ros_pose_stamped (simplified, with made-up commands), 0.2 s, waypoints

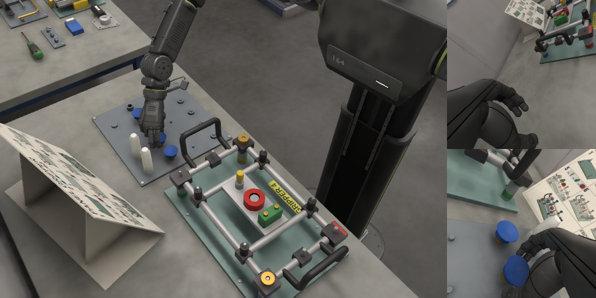R 433 -394 34, 0 0 -100, 81 59 0, 47, tips 13 10 104, 20 69 106, 5 69 106, -8 34 55, -18 33 50. L 435 507 235, 0 0 -100, -64 77 0, 32, tips 12 -17 104, 20 -61 106, 5 -62 105, -8 -34 55, -18 -33 50. Base. Camera 891 315 943, -47 -46 -76, -71 70 1
right_pose: {position: {x: 0.4334, y: -0.3938, z: 0.0344}, orientation: {x: -0.451, y: -0.892, z: 0.000, w: 0.002}}
right_gripper: {position: 0.0470}
right_thumb: {thumb_x: 0.0127, thumb_y: 0.0096, thumb_z: 0.1044}
right_index: {index_x: 0.0197, index_y: 0.0692, index_z: 0.1057}
right_middle: {middle_x: 0.0049, middle_y: 0.0692, middle_z: 0.1056}
right_ring: {ring_x: -0.0084, ring_y: 0.0337, ring_z: 0.0555}
right_little: {little_x: -0.0176, little_y: 0.0327, little_z: 0.0500}
left_pose: {position: {x: 0.4347, y: 0.5066, z: 0.2346}, orientation: {x: -0.342, y: 0.940, z: -0.001, w: 0.000}}
left_gripper: {position: 0.0322}
left_thumb: {thumb_x: 0.0122, thumb_y: -0.0168, thumb_z: 0.1041}
left_index: {index_x: 0.0197, index_y: -0.0615, index_z: 0.1056}
left_middle: {middle_x: 0.0054, middle_y: -0.0618, middle_z: 0.1049}
left_ring: {ring_x: -0.0080, ring_y: -0.0339, ring_z: 0.0551}
left_little: {little_x: -0.0183, little_y: -0.0330, little_z: 0.0501}
base: {forward: 0.0000, left: 0.0000, turn_left: 0.000}

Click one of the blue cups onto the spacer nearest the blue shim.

right_pose: {position: {x: 0.4340, y: -0.3934, z: 0.0313}, orientation: {x: -0.449, y: -0.893, z: -0.002, w: 0.001}}
right_gripper: {position: 0.0316}
right_thumb: {thumb_x: 0.0128, thumb_y: 0.0174, thumb_z: 0.1044}
right_index: {index_x: 0.0197, index_y: 0.0609, index_z: 0.1057}
right_middle: {middle_x: 0.0049, middle_y: 0.0597, middle_z: 0.1056}
right_ring: {ring_x: -0.0086, ring_y: 0.0351, ring_z: 0.0542}
right_little: {little_x: -0.0173, little_y: 0.0327, little_z: 0.0500}
left_pose: {position: {x: 0.4346, y: 0.5074, z: 0.2344}, orientation: {x: -0.342, y: 0.940, z: -0.001, w: 0.000}}
base: {forward: 0.0000, left: -0.0001, turn_left: 0.000}
